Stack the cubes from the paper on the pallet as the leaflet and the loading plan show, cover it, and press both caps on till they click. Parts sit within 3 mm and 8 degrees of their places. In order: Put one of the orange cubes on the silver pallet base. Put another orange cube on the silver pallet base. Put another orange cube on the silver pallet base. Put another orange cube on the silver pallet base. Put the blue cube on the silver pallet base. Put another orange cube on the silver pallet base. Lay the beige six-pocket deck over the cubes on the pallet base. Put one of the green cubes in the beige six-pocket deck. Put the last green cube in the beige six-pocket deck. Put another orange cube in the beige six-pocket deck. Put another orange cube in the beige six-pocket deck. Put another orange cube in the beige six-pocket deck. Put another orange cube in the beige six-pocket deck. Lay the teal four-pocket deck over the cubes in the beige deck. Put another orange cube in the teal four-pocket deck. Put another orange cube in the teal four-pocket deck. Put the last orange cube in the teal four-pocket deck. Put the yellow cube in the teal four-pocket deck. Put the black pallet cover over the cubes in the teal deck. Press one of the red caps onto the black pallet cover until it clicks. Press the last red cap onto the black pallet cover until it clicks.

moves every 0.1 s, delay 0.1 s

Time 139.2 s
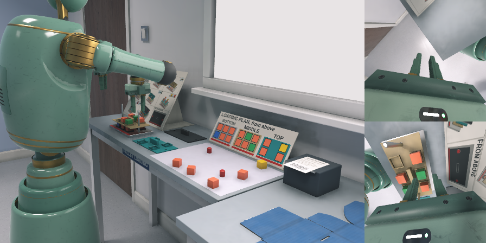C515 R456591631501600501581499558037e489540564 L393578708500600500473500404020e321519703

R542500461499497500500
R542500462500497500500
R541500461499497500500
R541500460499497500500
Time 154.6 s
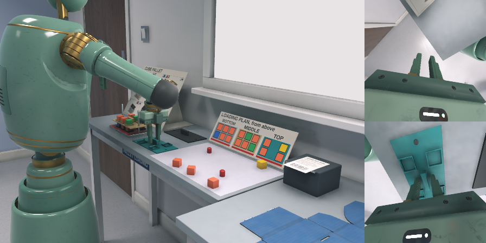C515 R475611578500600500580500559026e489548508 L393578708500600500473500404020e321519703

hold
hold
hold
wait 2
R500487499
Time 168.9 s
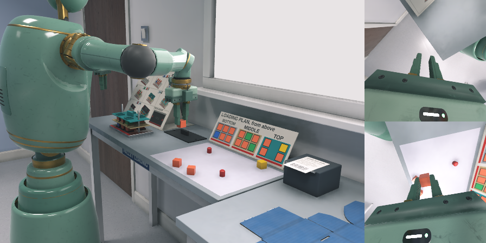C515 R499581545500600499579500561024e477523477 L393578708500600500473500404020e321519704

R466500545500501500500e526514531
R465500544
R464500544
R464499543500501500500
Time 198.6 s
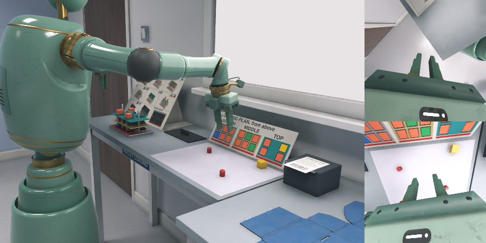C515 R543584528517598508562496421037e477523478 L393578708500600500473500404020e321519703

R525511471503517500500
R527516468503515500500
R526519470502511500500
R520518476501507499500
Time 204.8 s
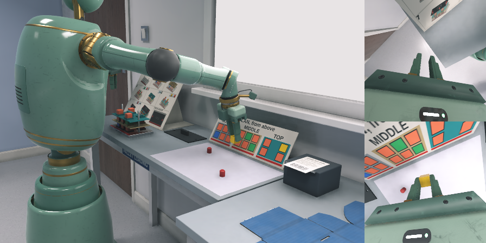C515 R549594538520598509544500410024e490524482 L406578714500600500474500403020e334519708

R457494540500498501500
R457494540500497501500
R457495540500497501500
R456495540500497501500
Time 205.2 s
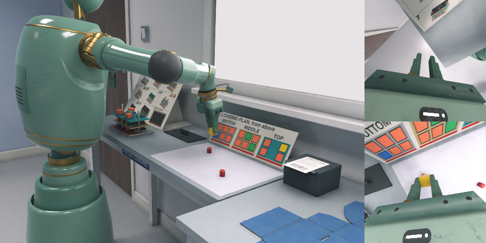C515 R531591555519598510546500411024e491525484 L406578714500600500474500403020e334519708

R456494540500497501500e516513521
R457494539e518514527
R457494539500498500500e520516533
R457495539500497500500
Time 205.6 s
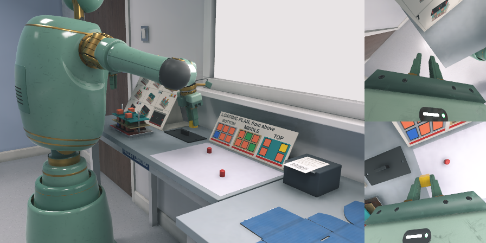C515 R513589571518598510549500413024e497531492 L406578714500600500474500403020e334519708

R457494540500497500500
R457494540500497500500
R458494539
R458494539500498501500
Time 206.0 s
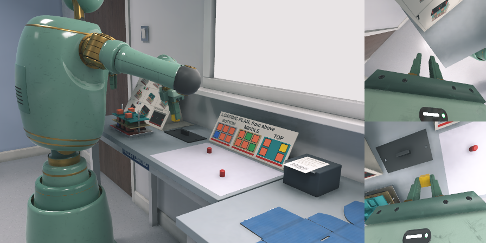C515 R495587588518598511553500415024e506538511 L406578714500600500474500403020e334519708

R458494539500497501500
R458494539500497500500
R458494539500498500500e500496568
R457494538500498500500e494495567
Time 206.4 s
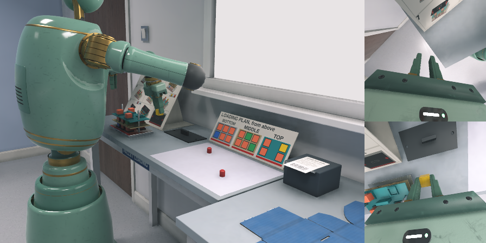C515 R475584607518598511556499417024e510538546 L406578714500600500474500403020e334519708

R458495538e488494564
R461496536e485494557
R468498529501499501500
R476501521
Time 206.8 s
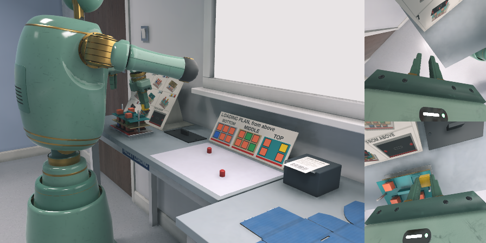C515 R460583621518598511557499418024e506535566 L406578714500600500474500403020e334519708

R487501511
hold
hold
R500500500
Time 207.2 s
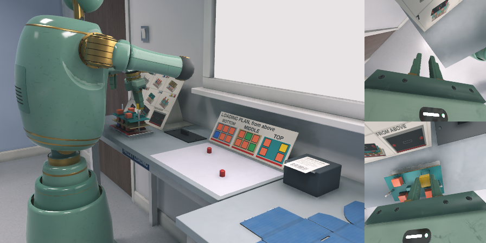C515 R455583625517598512557500418024e502535574 L406578714500600500474500403020e334519708

hold
hold
hold
R501507501
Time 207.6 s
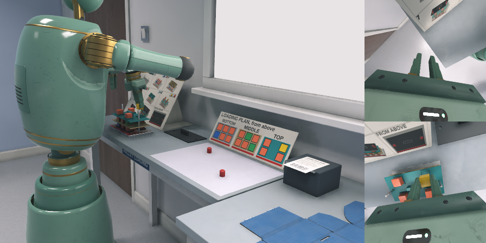C515 R455583625517598512557500418024e502535574 L406578714500600500474500403020e334519708

R501514502500501500500
R501516501
R500514500e497516497
R500512500e497515496
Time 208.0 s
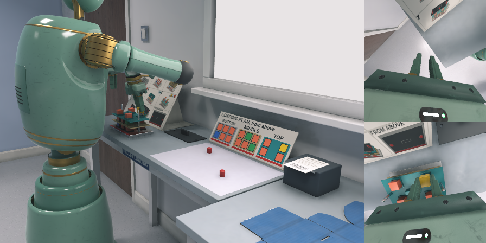C515 R456589626517598512557500418024e502539573 L406578714500600500474500403020e334519708

R500510500
R500507500
R499506500
hold
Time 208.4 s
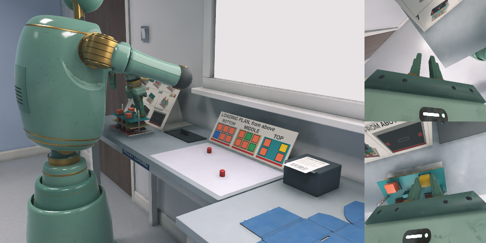C515 R456593625517598512557500418024e501543572 L406578714500600500474500403020e334519708

R499501500
hold
hold
R499501500500500500515
R499501500500500500507
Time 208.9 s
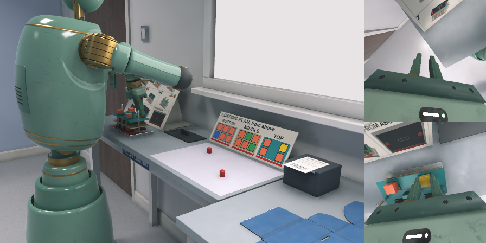C515 R456593626517598512557500418024e500544572 L406578714500600500474500403020e334519708

hold
hold
R500495500
R500485499
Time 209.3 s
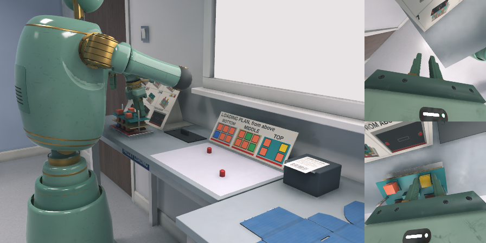C515 R456593626517598512557500418031e500544572 L406578714500600500474500403020e334519708

R505479498500498500500
R511481495499494500500
R516487493499489499513e509498483
R518492493499485499500
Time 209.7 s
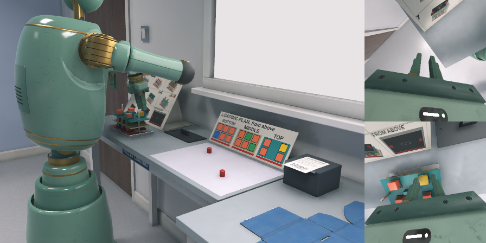C515 R460585624517598513564499423044e504539569 L406578714500600500474500403020e334519708

R518496493498482499500
R517497493497482499500
R516498493497482499500
R516499493498482499500
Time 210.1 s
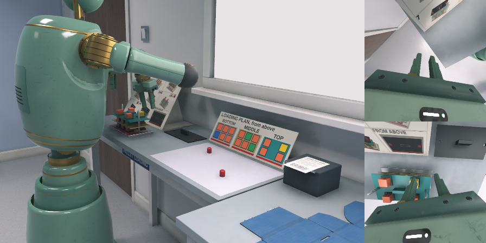C515 R466584622515598513579496439044e506541562 L406578714500600500474500403020e334519708

R516500493498482499500e501511481
R516500493497482499500e501511482
R517500493497482499500
R516501493497482500500
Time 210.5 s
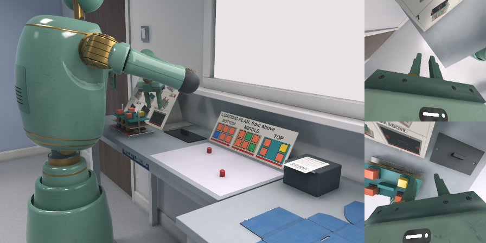C515 R473584619512598513593494463044e507544554 L406578714500600500474500403020e334519708

R516502493497482500500
R516503493497482500500
R515504493497482500500
R515505493497482500500
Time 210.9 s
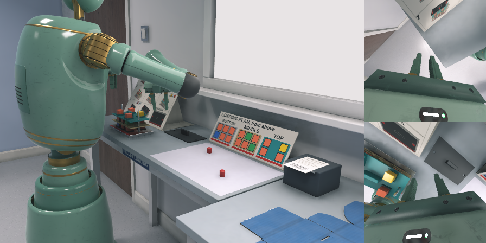C515 R481585615508599511599493492044e507548546 L406578714500600500474500403020e334519708

R515505493497482500500e496511488
R515506493497482500500e496511489
R514507493497482500500
R514509493497482500500
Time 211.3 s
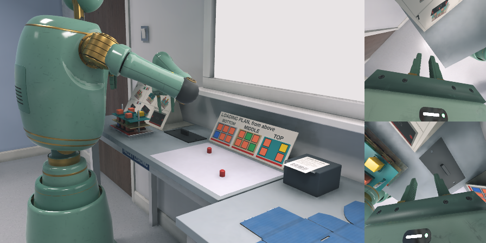C515 R486588613505599509599494515044e506551542 L406578714500600500474500403020e334519708

R514509493496482501500
R514509494496482501500
R514510494496482501500
R514513493497483501500
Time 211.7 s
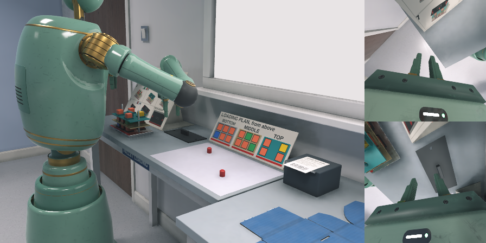C515 R493592610502600504591497541044e505554539 L406578714500600500474500403020e334519708

R515515493497486501500
R516517492498490500500e492514494
R513513494499495500500e493512495
R506506497
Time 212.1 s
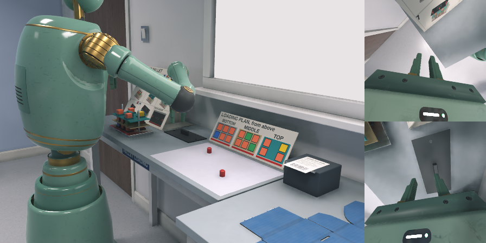C515 R499599607499600500582500558044e501559536 L406578714500600500474500403020e334519708

R501501499500500499500
hold
hold
R500499500
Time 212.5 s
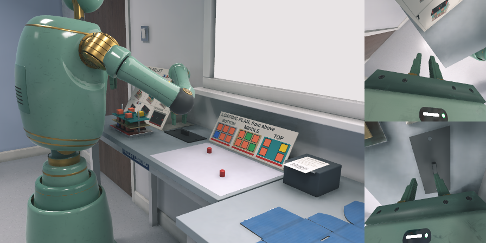C515 R500599607500600500582500558044e501559536 L406578714500600500474500403020e334519708

hold
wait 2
R503507503
R507514506
R509518507
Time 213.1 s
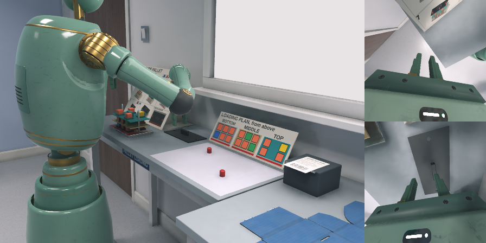C515 R501602608500600500582500558044e500561538 L406578714500600500474500403020e334519708

R510517507500501500500
R508516506
R507513505
R506509504
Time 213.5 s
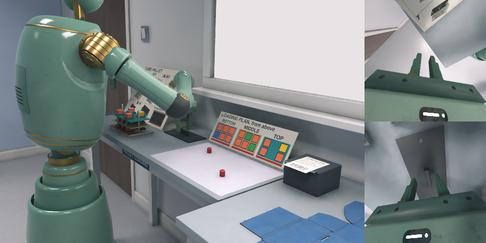C515 R505608610500600499582501557044e498564540 L406578714500600500474500403020e334519708

R504506503
R502503501
hold
hold
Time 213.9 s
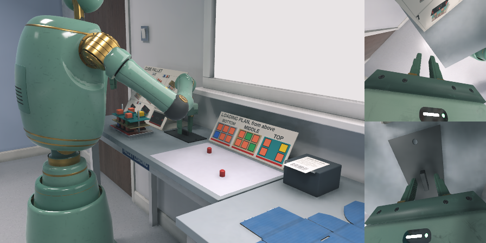C515 R506611611500600499582500557044e497566541 L406578714500600500474500403020e334519708

R499500500501500500460
R499500500501500500460
R500499499500500500464
hold
R500499500
